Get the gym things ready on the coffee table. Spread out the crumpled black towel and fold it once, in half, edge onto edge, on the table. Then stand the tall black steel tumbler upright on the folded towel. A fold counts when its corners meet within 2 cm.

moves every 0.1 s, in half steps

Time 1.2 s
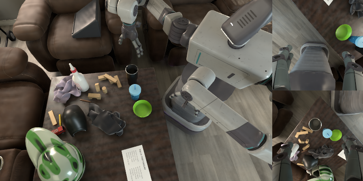C561 R490659409500600500579500438126t500425646i512574647m488574647e517634492 L560677329500600500421500562126t500575645i512426647m488426647e623629260

R502496501 L502498501
R503504499e481528488 L502506501e495522498
R501522498e469570476 L501524498e486560492
R499538497503500499500e477576477 L501540498503500499500e477588488
R501540498e492558483 L501542498e471592485
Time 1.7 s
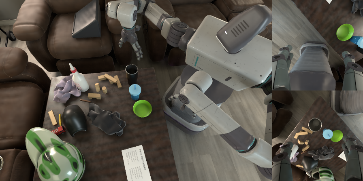C561 R490666408501600501579500438126t500425646i512574647m488574647e514645489 L560684329501600501421500562126t500575645i512426647m488426647e620640259

R504528502500500500500e503540493 L504528500e470576489
R507508505e508522497 L505506502497500501500e477546497
R508496506497500501500 L506494507497500503500e488518501
L505492504e498504504
hold
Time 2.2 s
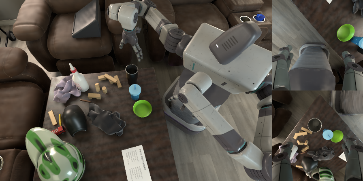C561 R490668409500600500579499438126t500425646i512574647m488574647e516652489 L560686329499600500421500562126t500575645i512426647m488426647e615650257

R501500498 L501502498
hold
R496498489493500497500t500505500i500495500m500495500
R490498474481502488500t500511500i500489500m500489500
R484502462473504482500t500512500i500489500m500489500
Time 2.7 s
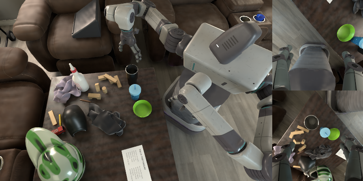C561 R489669405507599491578489438116t500433646i512566647m488566647e516652489 L560686329499600500421500561126t500575645i512426647m488426647e616651257

R480504456469506482500t500510499i500489499m500489499
R481506454466506483500t500507500i500489500m500489500
R482506455468508484500t500506500i500489500m500489500
R482508455468510484500t500505500i500488500m500488500
R482508455468512484500t500506500i500489500m500489500
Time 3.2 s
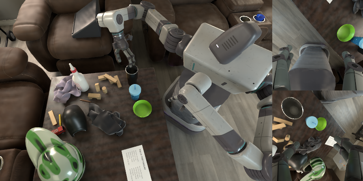C561 R483671391521590461569458441088t500444646i512549647m488549647e516655488 L560686329499600500421500561126t500575645i512426647m488426647e616651257

R482510457468512484500t500507500i500489500m500489500
R481512459469514482500t500508500i500488500m500488500
R483514460470516483500t500509500i500488500m500488500
R483514460472518484500t500509500i500488500m500488500e505506502
R484516462472520484500t500509500i500488500m500488500
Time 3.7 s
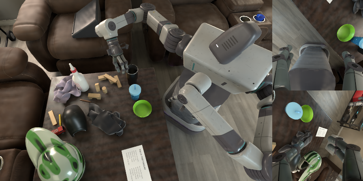C561 R478674380527574438554435446063t500454646i512534647m488534647e517658489 L560686329500600500421500561126t500575645i512426647m488426647e616651257

R484518462473520482500t500509500i500493500m500493500
R486520463475522483500t500511500i500494500m500494500
R485522465475524483500t500512500i500496500m500496500
R486522468477524483500t500512500
R485524465479526482500t500507498i500492498m500492498
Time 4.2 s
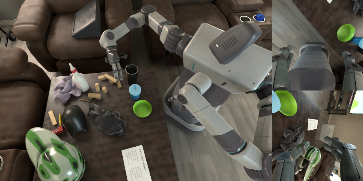C561 R473681369522551416528415456036t500472646i512525647m488525647e521663489 L560686329500600500421500561126t500575645i512426647m488426647e616651257

R487524466482528481500t500502500i500499500m500499500
R486526468482528481500t500502500
R486528472486528483500
R486530472488530484500
R487532470488532482500
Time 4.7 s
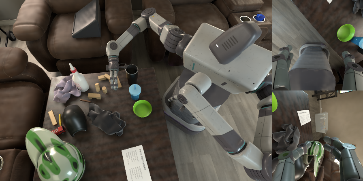C561 R468689360505536407501407464032t500474646i512523647m488523647e523668489 L560686329500600500421500561126t500575645i512426647m488426647e616651257

R486534472491532481500
R486538472495532481500
R486538472499532482500
R485542474503534484500
R484544476508534486500
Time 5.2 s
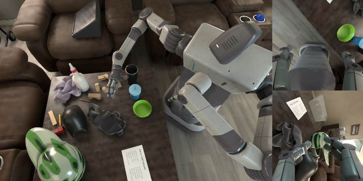C561 R462701352483535408475408470032t500475646i512524647m488524647e520667488 L560686329500600500421500561126t500575645i512426647m488426647e616651257

R487540479512530488500
R488534484510524491500
R491528485509518493500
R491520485509516495500e442446468
R493518486511514496500e457476473
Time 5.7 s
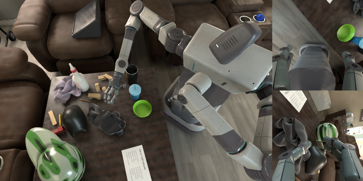C561 R458710348469545416462413468032t500475646i512524647m488524647e505651483 L560686329500600500421500561126t500575645i512426647m488426647e616651257

R494526493514512497500e470500478
R495526496516510498500e472504479
R495520496513510499500e470500474
R494520493515512500500e464498471
R490532489522514499500e453504458
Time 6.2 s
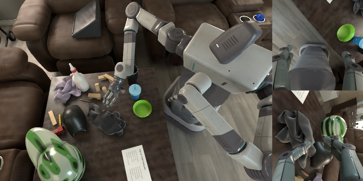C561 R456718346462557427457419460032t500475646i512524647m488524647e498651477 L560686329500600500421500562126t500575645i512426647m488426647e616651257

R489542486530514500500e443510447
R489546486535514504500e441512435
R490536489533512505500e448508440
R493516495518506504500
hold
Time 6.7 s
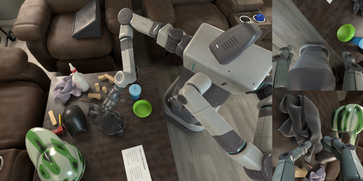C561 R453728344455571446454430446032t500475646i512524647m488524647e487653466 L560686329500600500421500562126t500575645i512426647m488426647e615651257

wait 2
R502496501
hold
R504494502
R504492502
hold
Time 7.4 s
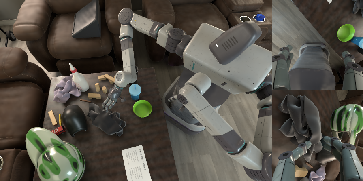C561 R453727344455571446454430446032t500475646i512524647m488524647e487653466 L560686329500600500421500561126t500575645i512426647m488426647e616651257

hold
R499514497497506503500
R496532494493510506500
R496540494492512508500
R495536496492512509500
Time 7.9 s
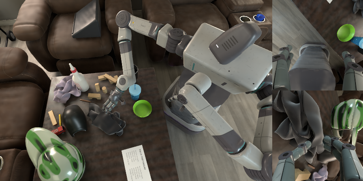C561 R452734343448567447453425453032t500475646i512524647m488524647e484653461 L560687329500600500421500561126t500575645i512426647m488426647e616651257

R493530495492510509500
R494524493492508508500e470494454
R493514491e475490458
R488502488499502502500
R487500490
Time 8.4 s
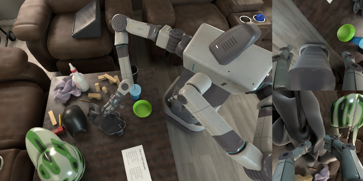C561 R449740341442562447454422458032t500475646i512524647m488524647e478652453 L560686329500600500421500561126t500575645i512426647m488426647e615651257

R486496487
R488494488
R491494490e486486472
R496496494e490490478
Re493494486
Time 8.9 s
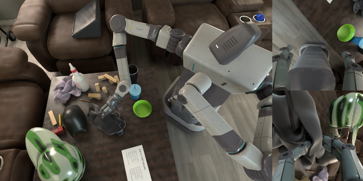C561 R446739338442562447454422458032t500475646i512524647m488524647e476650449 L560686329500600500421500561126t500575645i512426647m488426647e615651257

hold
hold
hold
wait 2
R502492501t500502500i500498500m500498500
R502490501t500505500i500495500m500495500
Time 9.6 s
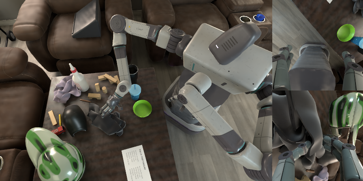C561 R446739338442562447454422458031t500475646i512523647m488523647e476650449 L560686329500600500421500561126t500575645i512426647m488426647e615651257

R500488500t500505500i500495500m500495500
R498490499t500505500i500495500m500495500
Rt500505500i500495500m500495500
Rt500505500i500495500m500495500
R502494501t500505500i500494500m500495500
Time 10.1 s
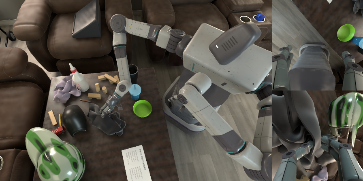C561 R446738338442562447454422458016t500483646i512516647m488516647e476650449 L560686329500600500421500562126t500575645i512426647m488426647e615651257

Rt500505500i500494500m500494500
Rt500505500i500494500m500494500
Rt500505500i500494500m500494500
Rt500505500i500494500m500494500
Rt500505500i500494500m500494500
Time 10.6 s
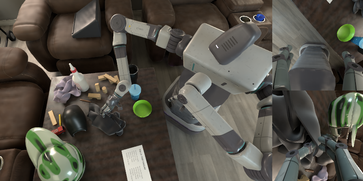C561 R446738338442562447454422458002t500490646i512508647m488508647e477650449 L560686329500600500421500561126t500575645i512426647m488426647e615651257

Rt500505500i500494500m500494500
Rt500506499i500493499m500493499
Rt500509496i500492496m500492496
R502494501t500522489i500482491m500482491 Lt500498500i500502500m500502500
R500470500503498499500t500532480i500474485m500474485 L498496499498504504500t500493500i500507500m500507500e504492500
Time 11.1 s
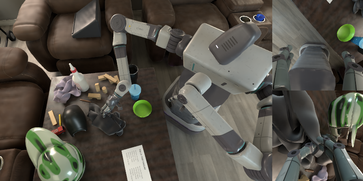C561 R446737338443562447454422458000t500492646i512505647m488506648e477650450 L560686329499600500421500562126t500574646i512427647m488427647e615651257

R497438497505496498500t500533478i500473484m500473484 L491494496497508507500t500488500i500512500m500512500e508480497
R498418495508494497500t500532479i500474485 L486492496495510511500t500489500i500511500m500511500e509474495
R498416495511494496500 L485494495496510514500t500491500i500511500m500511500e509478495
R497414492511492496500 L482494492496512514500t500493500i500511500m500511500e509486495
R497408492511490496500 L480492491495514515500t500495500i500511500m500511500
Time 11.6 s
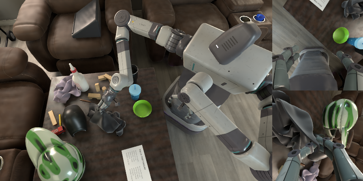C561 R444717336448568449455427449000t500492646i512504647m488505647e482651458 L555685327488599496428494570097t500559646i512445647m488445647e617645256

R494404493513488495500 L480492491495514517500t500495500i500511500m500511500
R493398491516488494500 L478490490495514517500t500494500i500511500m500511500
R494394489516486494500 L475490491494516519500t500492500i500511500m500511500
R494392489518482493500 L474492491492516518500t500491500i500511500m500511500
R493392491518482493500 L474492489492516518500t500491500i500512500m500512500
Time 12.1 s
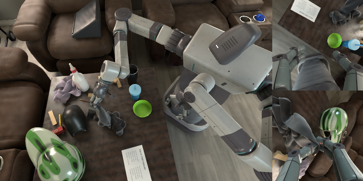C561 R443692334458577452458437434000t500492646i512504647m488505647e481648458 L548684324473596494439488579074t500550646i512459647m488459647e619644255

R494392489518482493500m500474485 L474492489493518521500t500491500i500512500m500512500
R497392488518482493500 L474492489493518521500t500491500i500505500m500505500
R499388488518482495500e485432454 L473490488492518523500t500491500i500506500m500506500e518520493
R500390489518480495500 L470490489492520523500t500489500e519526491
R502394490515480496500 L470490489492520523500t500498499i500503499m500503499
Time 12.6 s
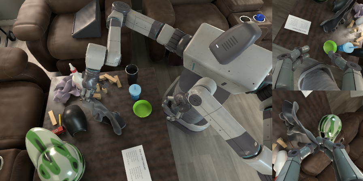C561 R441661330472587460470452417000t500493646i512503647m488505647e477632448 L538682321452588494459484590047t500535646i512471647m488471647e624646253

R502392490512482499500 L471492487492518523500t500489498i500510498m500510498
R504392491512482499500 L471490487492520523500t500496500i500501500m500501500
R508394492510482498500 L473492488492520523500t500493499i500504499m500504499
R508392492509482500500 L471492487494520524500t500499501i500496501m500496501
R509396495506484501500 L471492487493518521500
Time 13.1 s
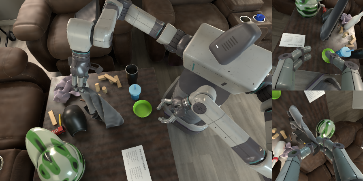C561 R442636328479591463483460410000t500493646i512503647m488505647e479615438 L530680318436577498477484596036t500528645i512475646m488475646e630650251

R511398494504484502500e508454458 L470490489493518521500
R511398496503484503500e509458458 L470492489493518521500
R511400496501484503500e512456457 L473492488492518523500
R511406494499486502500e513460460 L475492487493518521500
R513406495498486504500 L473490488493518521500
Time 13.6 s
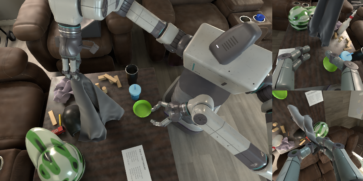C561 R444610327483591462497461408000t500493646i512503647m488505647e482604429 L521678314423563505497488599040t500529646i512472647m488472647e636654250

R512414497498488504500 L474492489494516519500
R511420496498490504500 L476494490494516519500
R511428494497490503500 L476492490495516517500
R511430496496490505500 L478492490495514515500
R512428497496490505500 L479492493497512516500
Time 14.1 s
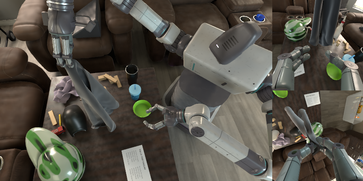C561 R447590325484589458508459409000t500493646i512503647m488505647e487594422 L514677312415551514513495599040t500529646i512472647m488472647e639658250

R512428497496492505500 L482494492495512515500
R512430497494492504500 L485494494496512514500
R512432497494492504500 L487494494497510512500
R510452498497494503500 L493496497
hold
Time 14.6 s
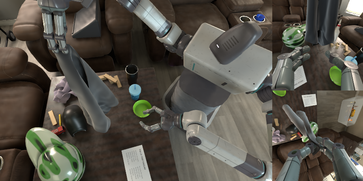C561 R449573324485587453516455412000t500493646i512503647m488505647e493587414 L509676310411542520522500598040t500529646i512472647m488472647e641660250

L502496501499500502500
R501496503
hold
hold
hold
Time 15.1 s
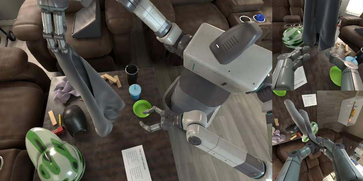C561 R449573324485587453515455412000t500493646i512503647m488505647e493587414 L509676310411541520522500598040t500529646i512472647m488472647e641661250

L502498501
R504498500
R506498501 L504496502
hold
hold
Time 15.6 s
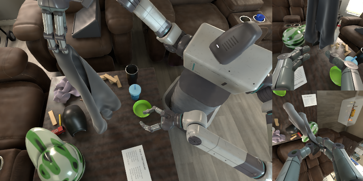C561 R449573324485587453515455412000t500493646i512503647m488505647e493587414 L509675310411541520522500598040t500529646i512472647m488472647e641661250

hold
hold
hold
hold
hold
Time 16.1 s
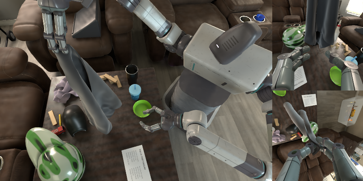C561 R449573324485587453515455412000t500493646i512503647m488505647e493587414 L509676310411541520522500598040t500529646i512472647m488472647e641661250

hold
hold
hold
hold
hold
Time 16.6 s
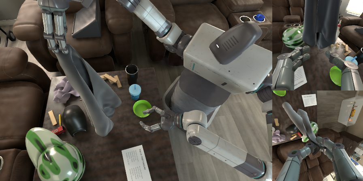C561 R449573324485587453515455412000t500493646i512503647m488505647e493587414 L509676310411541520522500598040t500529646i512472647m488472647e641661250

hold
hold
hold
hold
hold
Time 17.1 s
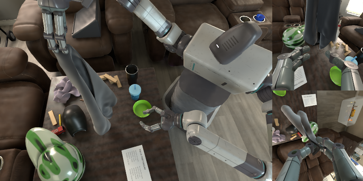C561 R449573324485587453515455412000t500493646i512503647m488505647e493587414 L509676310411541520522500598040t500529646i512472647m488472647e641661250

hold
hold
hold
hold
hold
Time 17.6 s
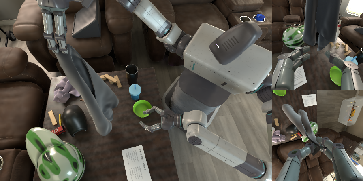C561 R449573324485587453515455412000t500493646i512503647m488505647e493587414 L509676310411541520522500598040t500529646i512472647m488472647e641661250

hold
hold
hold
hold
hold
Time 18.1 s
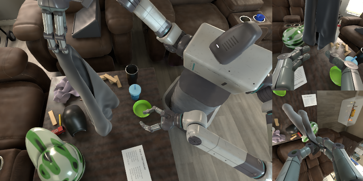C561 R449573324485587453515455412000t500493646i512503647m488505647e493587414 L509676310411541520522500598040t500529646i512472647m488472647e641661250

hold
hold
hold
hold
hold
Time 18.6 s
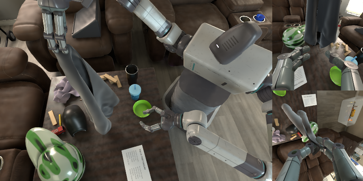C561 R449573324485587453515455412000t500493646i512503647m488505647e493587414 L509676310411541520522500598040t500529646i512472647m488472647e641661250

hold
hold
hold
hold
hold
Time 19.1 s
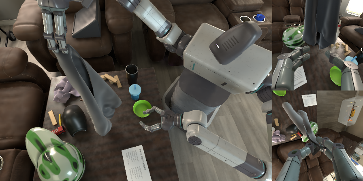C561 R449573324485587453515455412000t500493646i512503647m488505647e493587414 L509676310411541520522500598040t500529646i512472647m488472647e641661250

hold
hold
hold
hold
hold
